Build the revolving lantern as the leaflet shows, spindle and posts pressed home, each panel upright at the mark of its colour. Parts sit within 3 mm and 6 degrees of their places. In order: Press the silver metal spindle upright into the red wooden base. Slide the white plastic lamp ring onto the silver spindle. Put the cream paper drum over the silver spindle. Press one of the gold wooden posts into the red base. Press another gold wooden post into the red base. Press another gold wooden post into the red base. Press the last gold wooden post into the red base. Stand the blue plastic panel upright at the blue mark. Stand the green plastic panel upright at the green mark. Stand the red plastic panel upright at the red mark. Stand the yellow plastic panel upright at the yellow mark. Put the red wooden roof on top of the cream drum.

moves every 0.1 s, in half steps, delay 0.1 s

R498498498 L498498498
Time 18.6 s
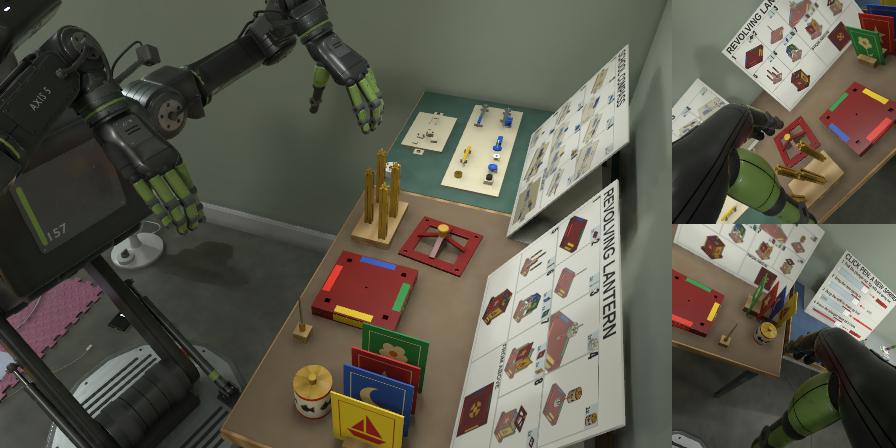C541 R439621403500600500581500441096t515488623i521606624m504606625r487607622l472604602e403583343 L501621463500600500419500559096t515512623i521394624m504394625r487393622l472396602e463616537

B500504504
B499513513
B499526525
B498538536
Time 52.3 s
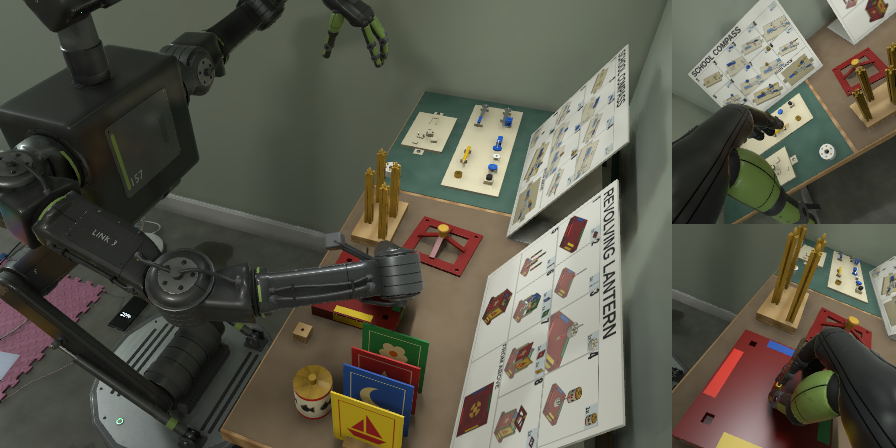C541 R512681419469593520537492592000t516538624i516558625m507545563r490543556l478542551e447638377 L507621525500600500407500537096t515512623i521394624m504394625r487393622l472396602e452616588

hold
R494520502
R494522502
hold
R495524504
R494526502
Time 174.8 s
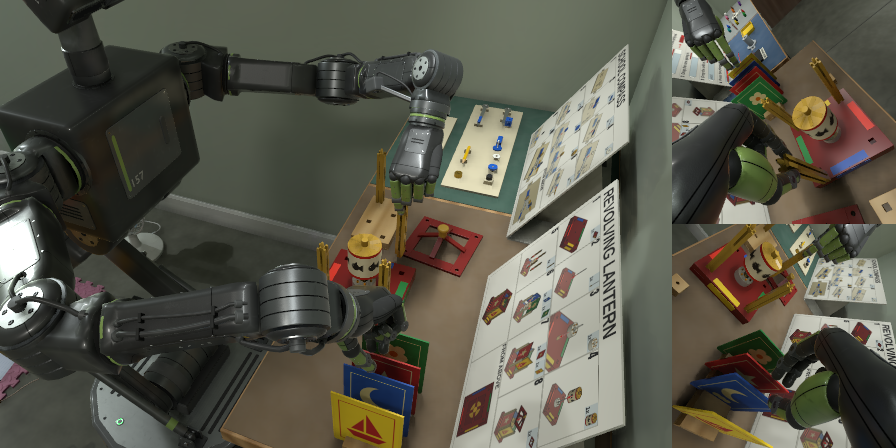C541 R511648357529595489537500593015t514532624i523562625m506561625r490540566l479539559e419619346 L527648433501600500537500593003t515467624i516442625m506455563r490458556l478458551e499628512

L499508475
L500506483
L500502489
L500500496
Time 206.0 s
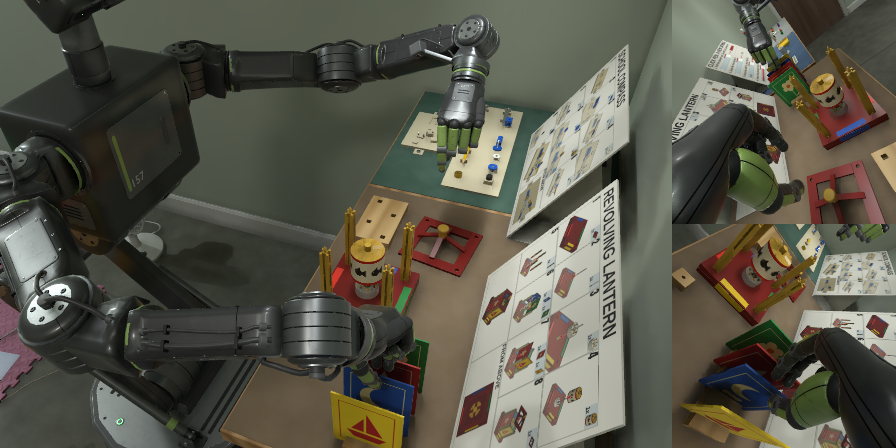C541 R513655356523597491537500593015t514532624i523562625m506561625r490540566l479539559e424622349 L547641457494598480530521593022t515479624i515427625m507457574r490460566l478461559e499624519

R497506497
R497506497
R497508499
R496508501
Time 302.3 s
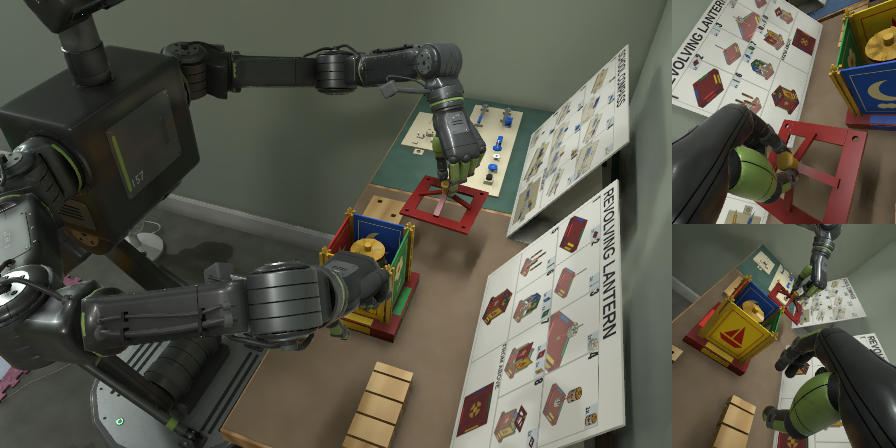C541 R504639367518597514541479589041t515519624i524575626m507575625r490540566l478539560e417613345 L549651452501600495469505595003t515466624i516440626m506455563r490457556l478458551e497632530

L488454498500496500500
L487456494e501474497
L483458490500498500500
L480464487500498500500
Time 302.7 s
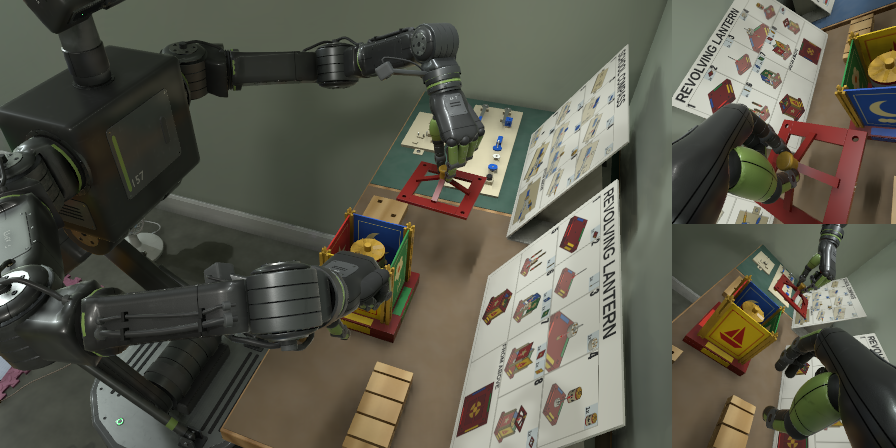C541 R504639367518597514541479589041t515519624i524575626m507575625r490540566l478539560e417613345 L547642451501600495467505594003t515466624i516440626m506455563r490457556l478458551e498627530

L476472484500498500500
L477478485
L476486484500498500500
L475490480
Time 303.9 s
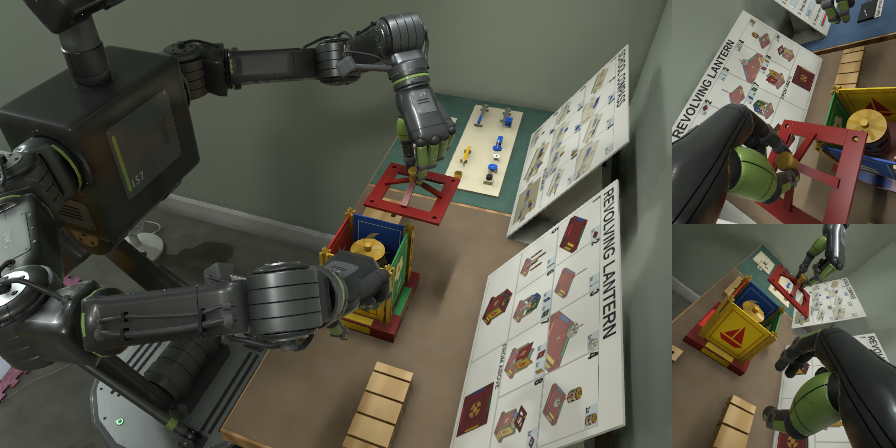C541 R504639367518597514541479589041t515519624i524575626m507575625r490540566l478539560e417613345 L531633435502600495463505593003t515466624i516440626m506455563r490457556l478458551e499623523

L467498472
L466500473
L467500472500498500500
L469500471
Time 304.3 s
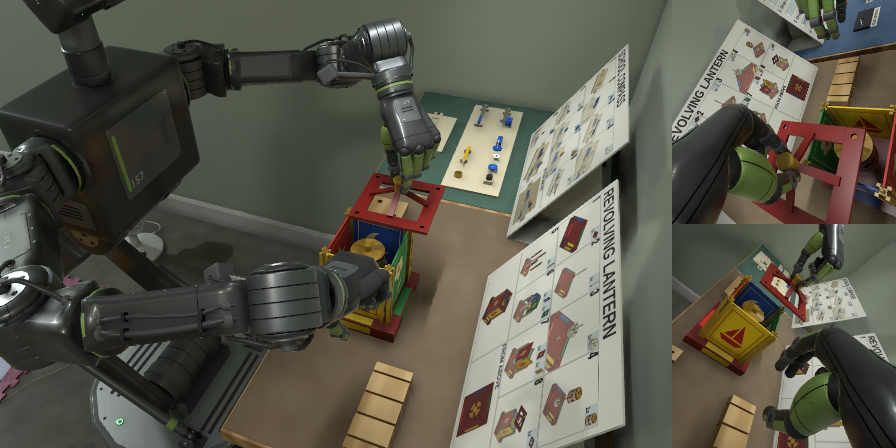C541 R504639367518597514541479589041t515519624i524575626m507575625r490540566l478539560e417613345 L524633429502600495462505592004t516467624i516441625m506455563r490457556l478458551e499623519

L469500471e500492478
L467500472
L466500475500498500500
L470502478
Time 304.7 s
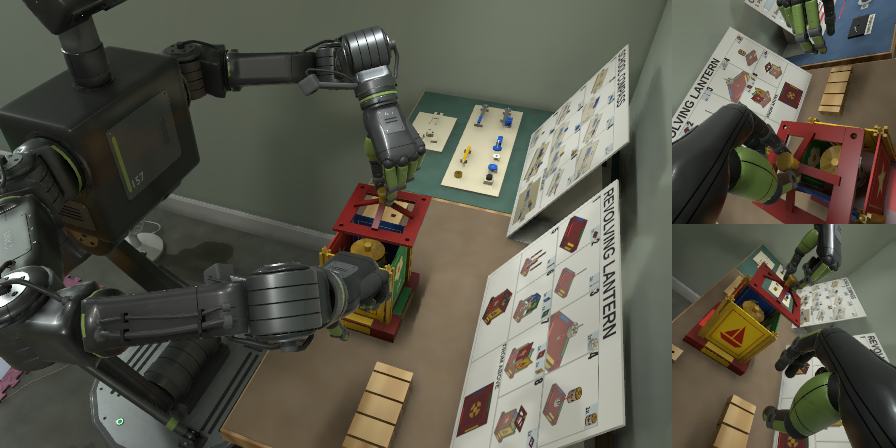C541 R504639367518597514541479589041t515519624i524575626m507575625r490540566l478539560e417614345 L517634422502600495462505592004t516467624i516441625m506455563r490457556l478458551e499621514

L478506483
L485510489
L491510493
L492510497
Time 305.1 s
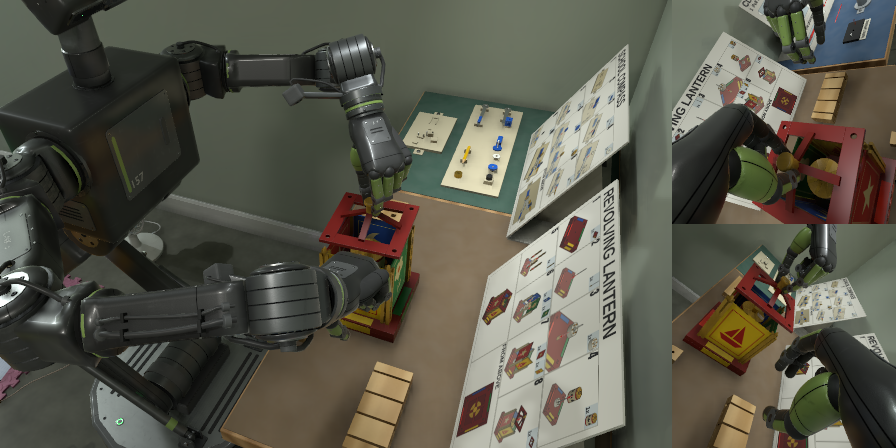C541 R504639367518597515541479589041t515519624i524575626m507575625r490540566l478539560e417614345 L513636418502600495461505592004t516467624i516441625m506455563r490457556l478458551e499622511

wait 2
L499498503
hold
Lt500490498
hold
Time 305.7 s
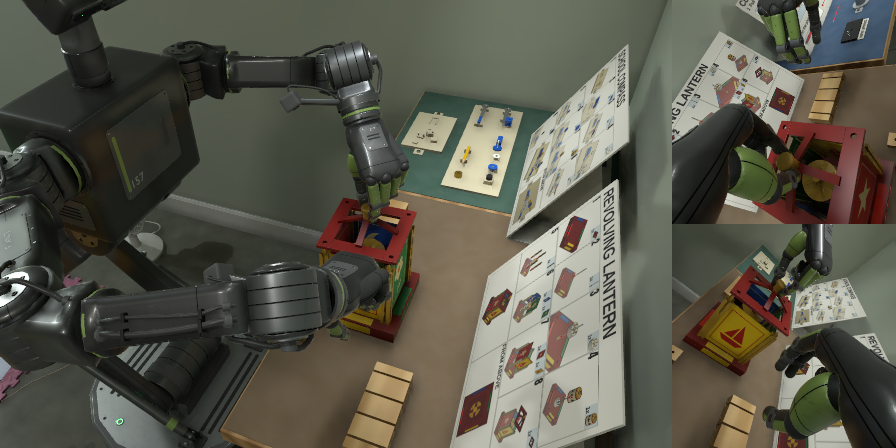C541 R504639367518597515540479589041t515519624i524575626m507575625r490540566l478539560e417614345 L512637417502600495461505592004t516467624i516441625m506455563r490457556l478458551e499623511

hold
L500498504
hold
hold
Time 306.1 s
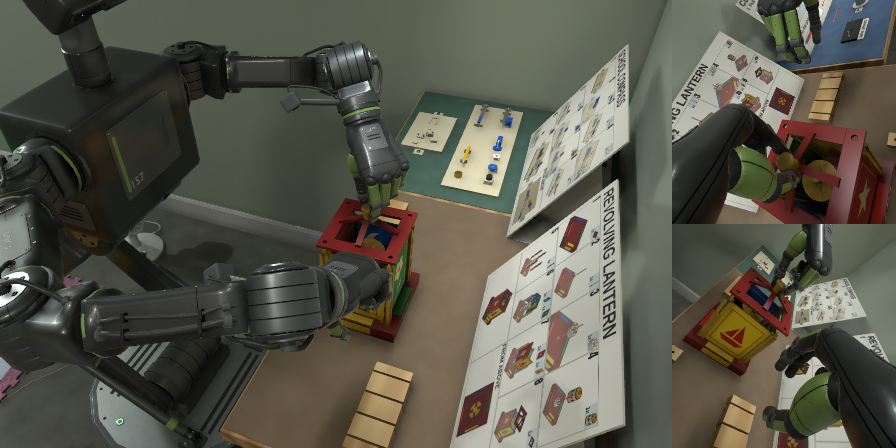C541 R504639367518597515541479589041t515519624i524575626m507575625r490540566l478539560e417614345 L512637417502600495461505592004t515467625i516441625m506455563r490457556l478458551e499623511

hold
L499498503
L499500503502502499500
L499504503503504501500
L499506503503504501500
L500504504503502501500
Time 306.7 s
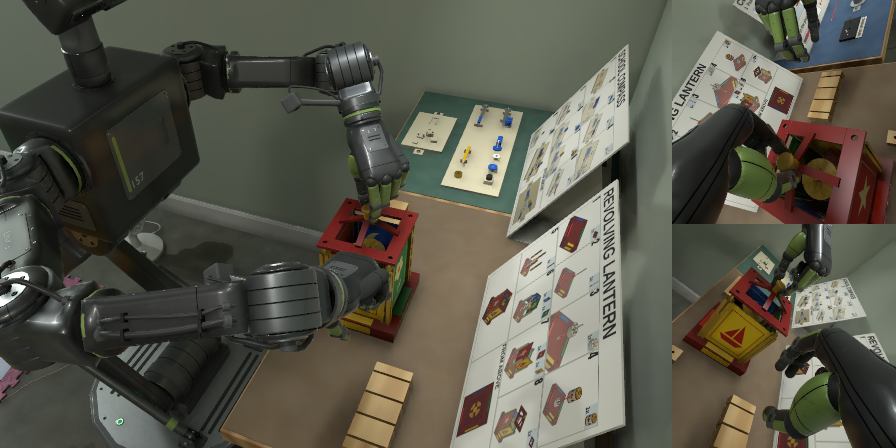C541 R504639367518597515541479589041t515519624i524575626m507575625r490540566l478539560e417614345 L512638417501600496462504592004t515467625i516440625m506455563r490457556l478458551e499623511

L500502504
hold
hold
L499498503
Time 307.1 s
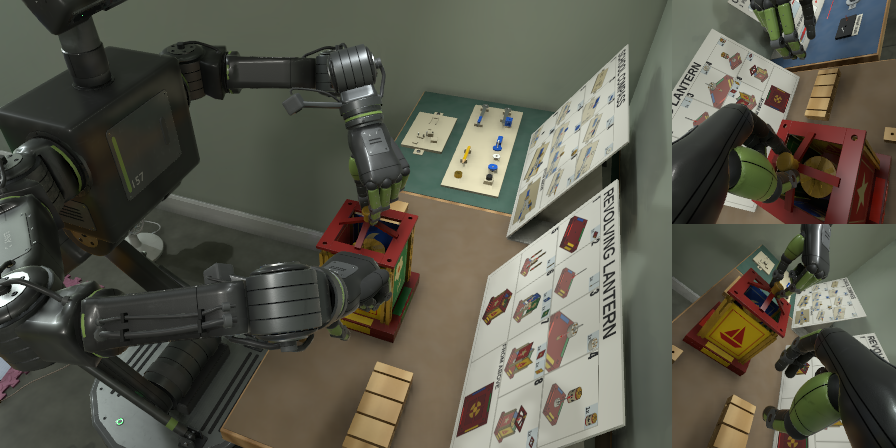C541 R504639367518597515541479589041t515519624i524575626m507575625r490540566l478539560e417614345 L512639418501600497463503593004t515467625i516440625m506455563r490457556l478458551e499623511

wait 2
L499500503
L500502504
L500504504
L500504504
L499504503
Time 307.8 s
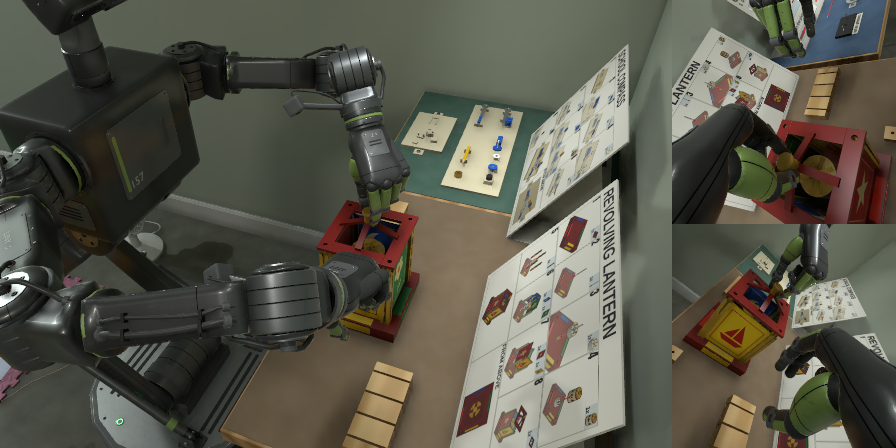C541 R504639367518597515541479589041t515519624i524575626m507575625r490540566l478539560e417614345 L512640418501600497463503593004t515467625i516440625m506455563r490457556l478458551e499624511

L499502503
hold
hold
hold
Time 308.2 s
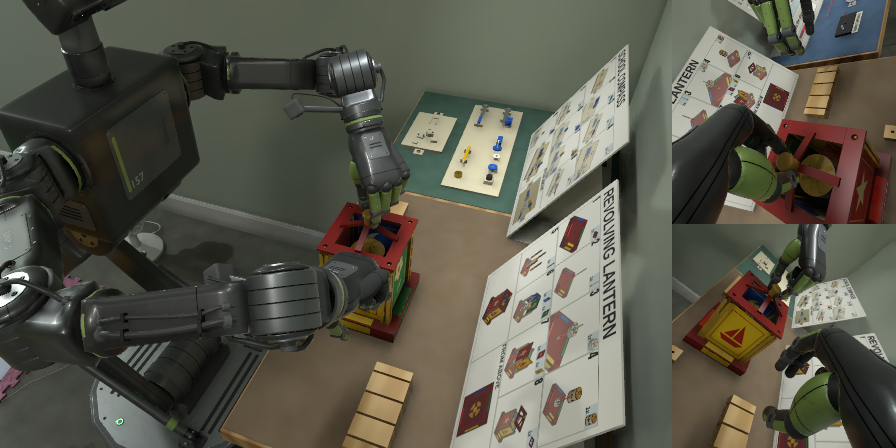C541 R504639367518597515541479589041t515519624i524575626m507575625r490540566l478539560e417614345 L512641418501600497463503593004t515467625i516440625m506455563r490457556l478458551e499625511

L499500503
L499504503
L499506503
L496506501
L496504501
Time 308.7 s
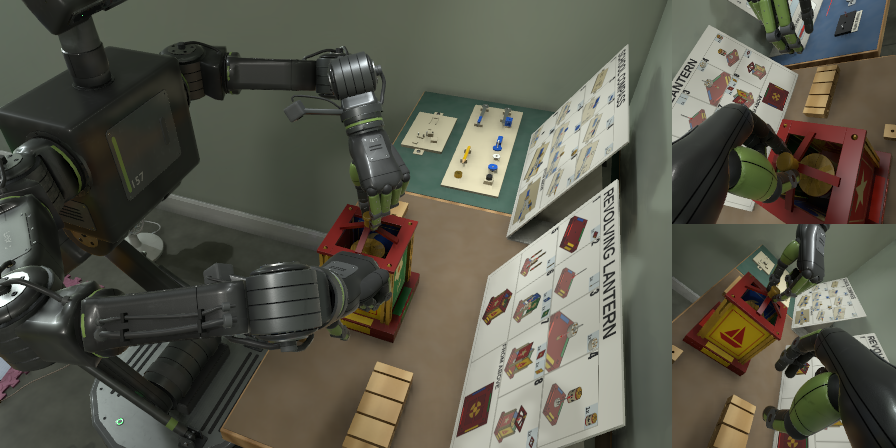C541 R504639367518597515541479589041t515519624i524575626m507575625r490540566l478539560e417614345 L512642418501600497463503593004t515467625i516440625m506455563r490457556l478458551e499625511

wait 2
L499500503t500495499i501505499
Lt500501500i500501500
Lt500502500i500498500
Lt500504500i499496500
Lt500510499i499489499m500500502r500501502l500501501
Lt500512499i499488500m500500504r500504503l501502505
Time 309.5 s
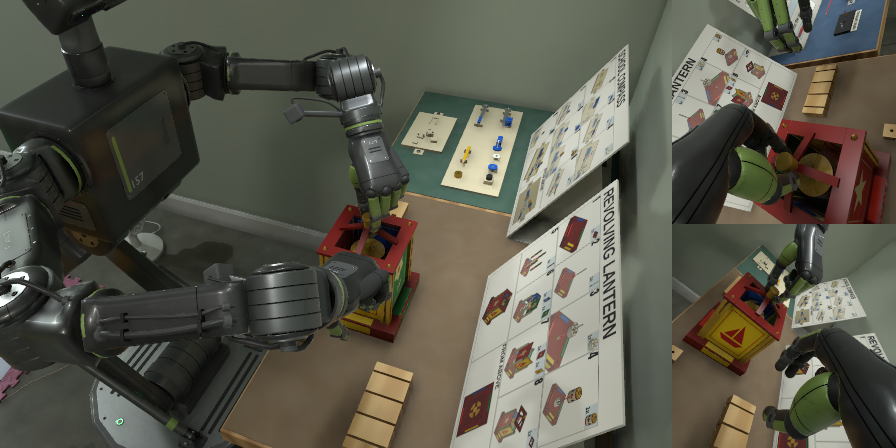C541 R504639367518597515541479589041t515519624i524575626m507575625r490540566l478539560e417614345 L512643418501600498463503593009t515470625i515437625m506455563r490457556l478458551e499626511

Lt500508500i500493500m500501504r500501505l500501504
Lt500503500m500502508r500501503l501502504
Lt500499500m500501507r500499505l500501505
Lm500500506r500501505
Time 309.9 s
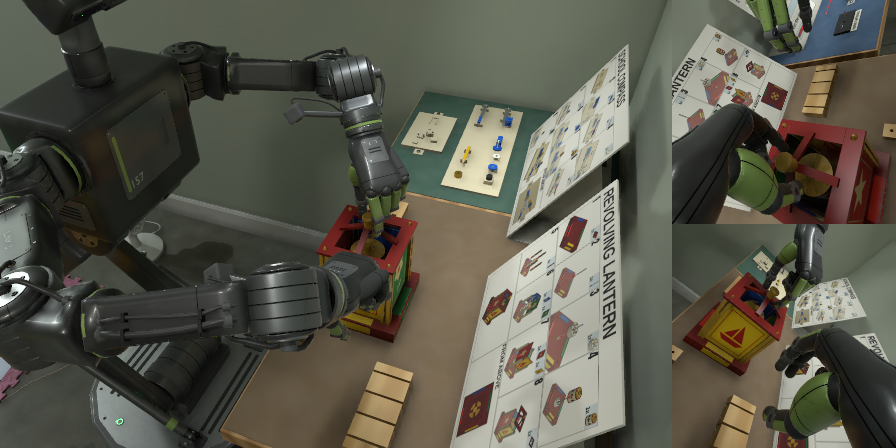C541 R504639367518597515540479589041t515519624i524575626m507575625r490540566l478539560e417614345 L512643418501600497463503593022t515479624i515428625m506457570r490459560l478461555e499626511

Lm500500502
Lm500500502r500500502
Lr500500501
Lr500500501
hold
L499494503
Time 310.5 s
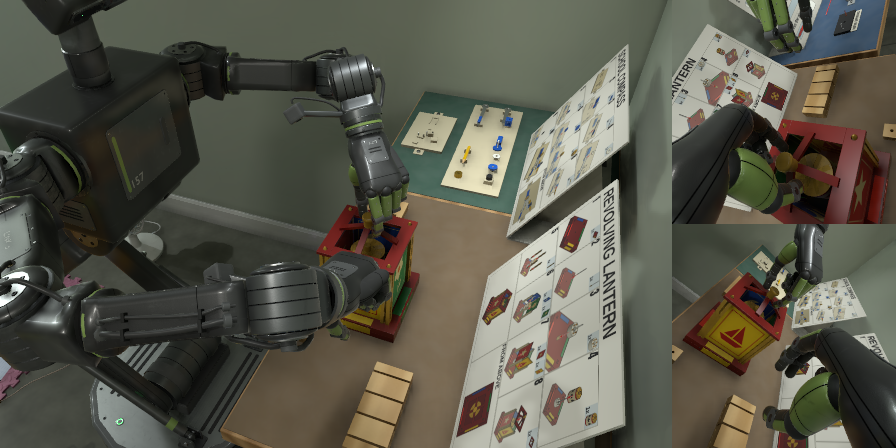C541 R504639367518597515540479589041t515519624i524575626m507575625r490540566l478539560e417614345 L512643418501600497463503593020t515478624i515428625m507457574r490460566l478461559e499626511

L499486503
L499478503
L500472500
L500466500t500502500i500499500
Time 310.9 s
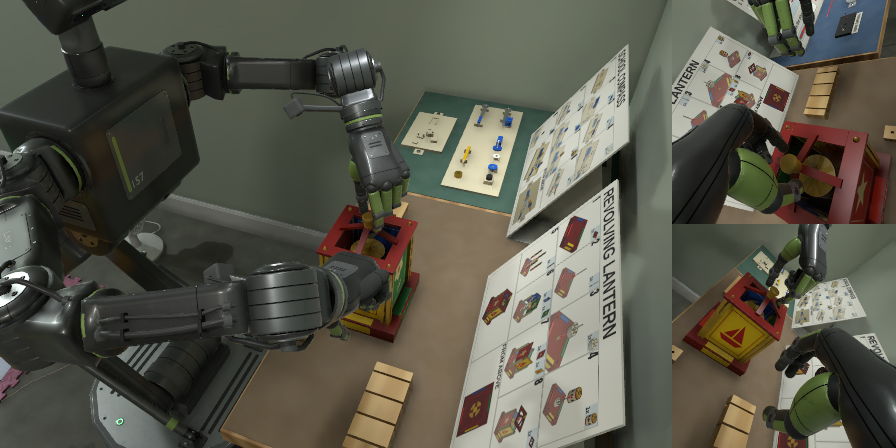C541 R504639367518597515541479589041t515519624i524575626m507575625r490540566l478539560e417614345 L512640418501600497463503593020t515478624i515428625m507457574r490460566l478461559e499624511

L501460502
L501462508500502500500t500504500i500497500
L502466516500506500500i500497500
L506472530498510501500t500505500i500495500
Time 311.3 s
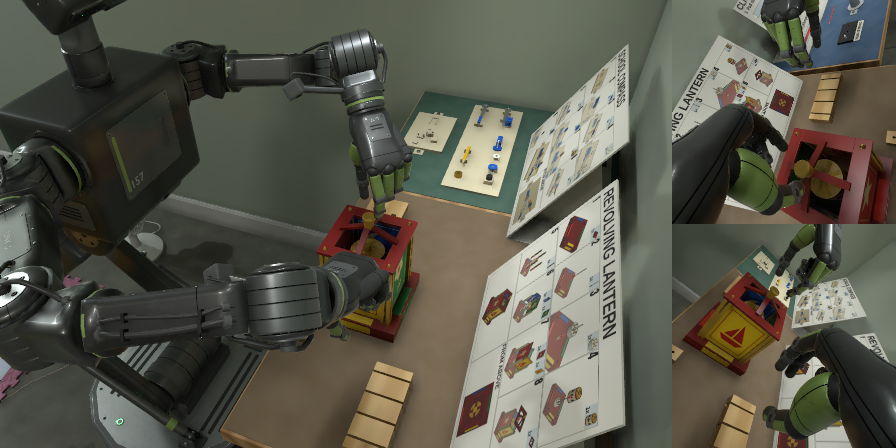C541 R504639367518597515541479589041t515519624i524575626m507575625r490540566l478539560e417614345 L513633418501600498464503593024t515481624i515426625m507457575r490460566l478461559e499620509

L511474543497514499500i500496500
L511480549497514499500t500505500i500495500e501498540
L511486549496514500500
L510492548496514500500t501504500i500496500
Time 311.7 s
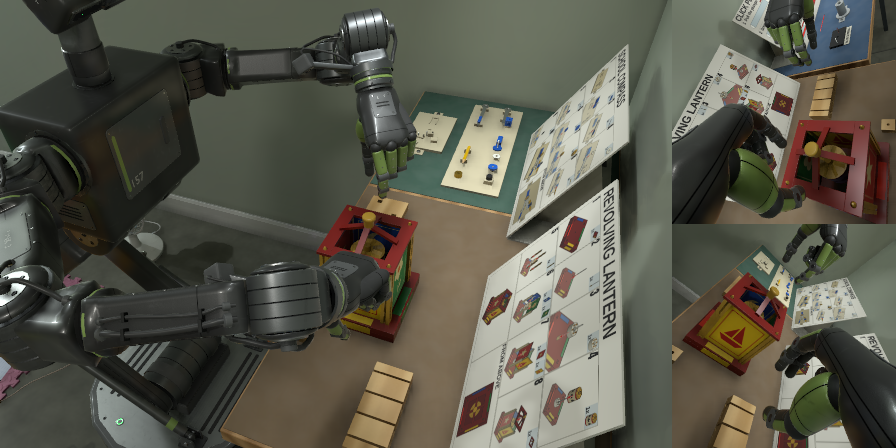C541 R504639367518597515540479589041t515519624i524575626m507575625r490540566l478539560e417613345 L515628427501600496473504596032t515485624i515421625m507457575r490460566l478461559e499619515

L510498546497514499500
L509498544497514499500t500504500i500496500
L509498544497512499500
L511498545497512499500t500503500i500497500
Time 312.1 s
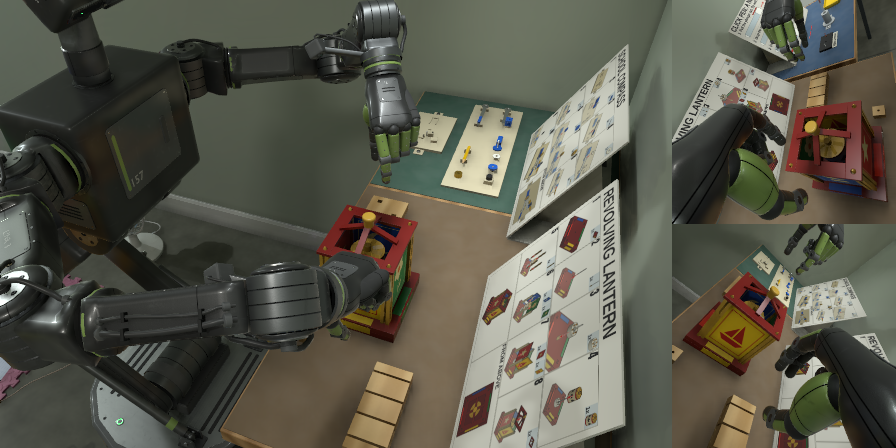C541 R504639367518597515541479589041t515519624i524575626m507575625r490540566l478539560e417613345 L517628436501600493483507598038t515489624i515417625m507457575r490460566l478461559e499622523

L511496545496512501500
L512494547496512501500t500503500i500498500
L513496549496514500500t500502500
L512496547496514500500t500502500i500498500
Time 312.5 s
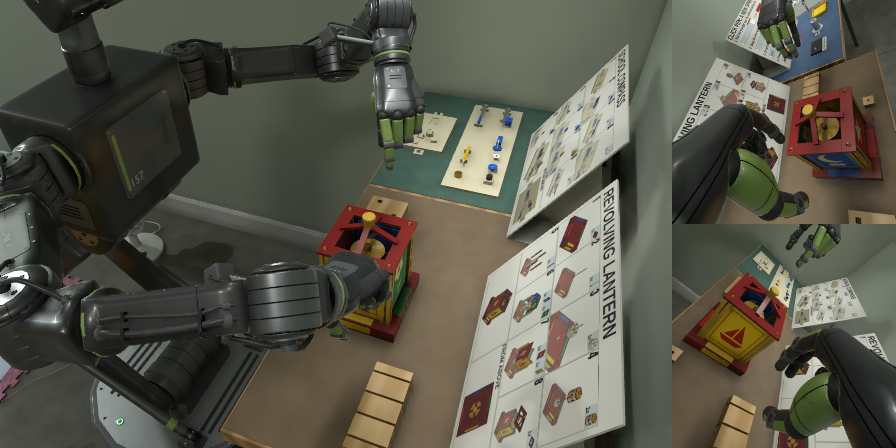C541 R504639367518597515541479589041t515519624i524575626m507575625r490540566l478539560e417613345 L520627445500600490492510599042t515492624i515414625m507457575r490460566l478461559e498624530

L512498547497512499500
L511498543498510501500t500501500i500498500
L508498536496510501500t500501500i500499500
L507498529497508499500
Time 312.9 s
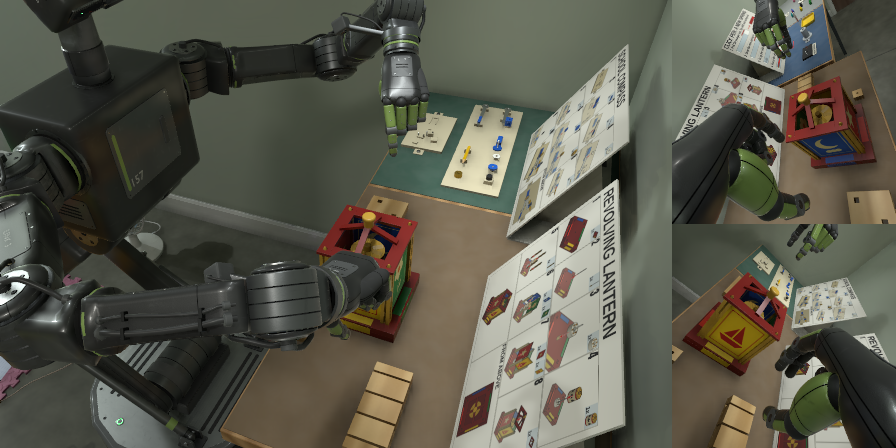C541 R504639367518597514541479589041t515519624i524575626m507575625r490540566l478539560e417613345 L523627455499599487501513599044t515494624i515412625m507457575r490460566l478461559e497626536

L504498522498506501500
L501496514498504501500
hold
L499498503
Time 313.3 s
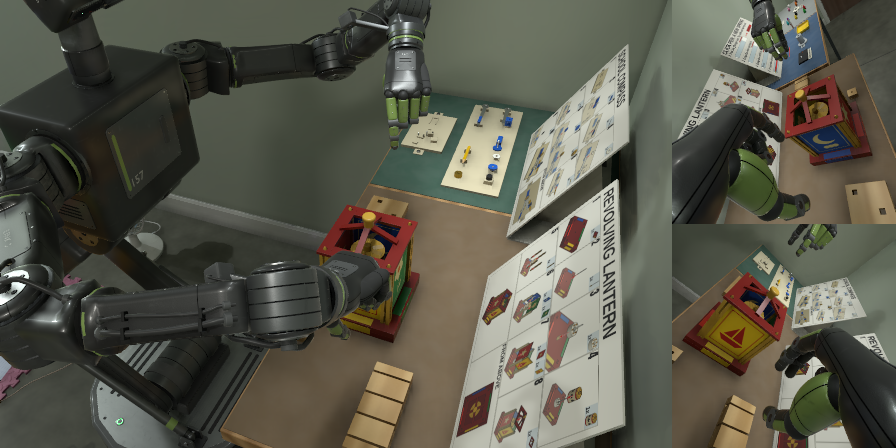C541 R504639367518597514541479589041t515519624i524575626m507575625r490540566l478539560e417613345 L524627459499599486505515599045t515494624i515412625m507457575r490460566l478461559e496627539

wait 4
L496498500
hold
hold
hold
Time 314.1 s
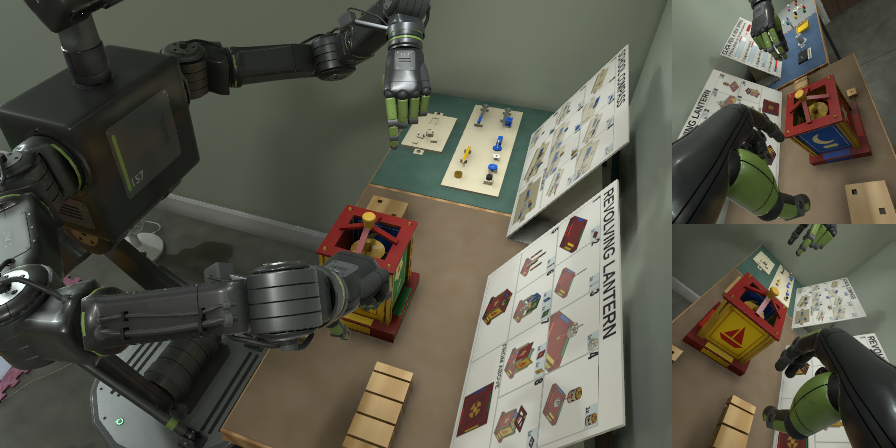C541 R504639367518597514541479589041t515519624i524575626m507575625r490540566l478539560e417613345 L524627458499599486505514599045t515494624i515412625m507457575r490460566l478461559e496627539

hold
hold
hold
hold
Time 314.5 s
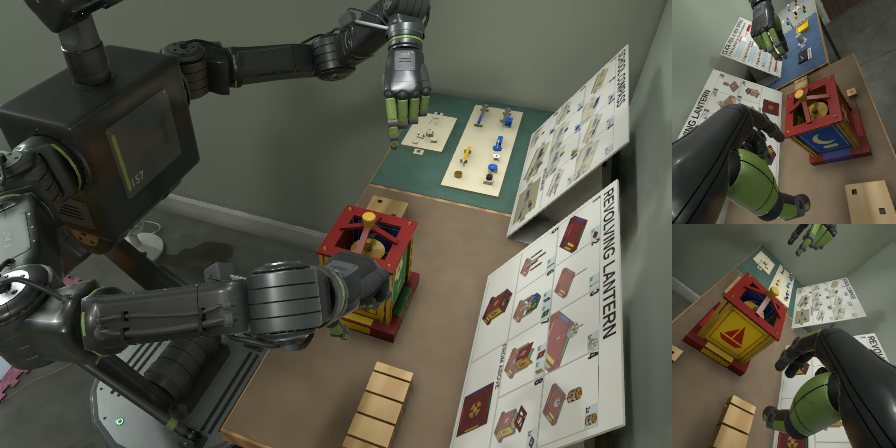C541 R504639367518597514541479589041t515519624i524575626m507575625r490540566l478539560e417613345 L524627458499599486505514599045t515494624i515412625m507457575r490460566l478461559e496627539

hold
hold
hold
hold
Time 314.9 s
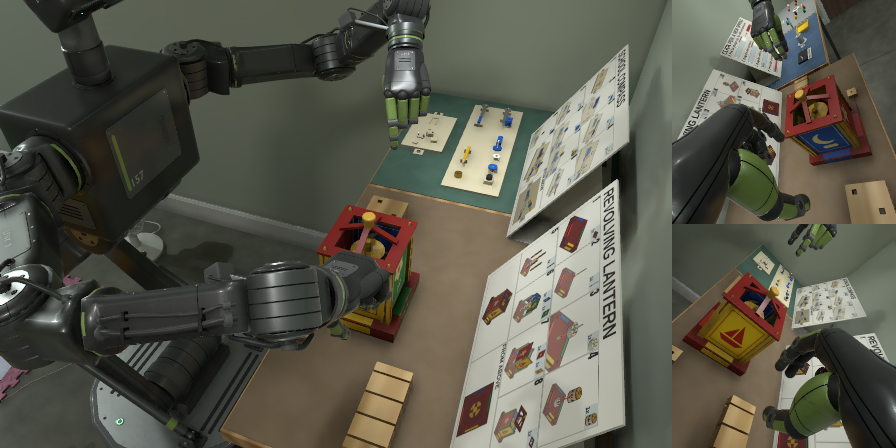C541 R504639367518597514541479589041t515519624i524575626m507575625r490540566l478539560e417613345 L524627458499599486505514599045t515494624i515412625m507457575r490460566l478461559e496627539

done
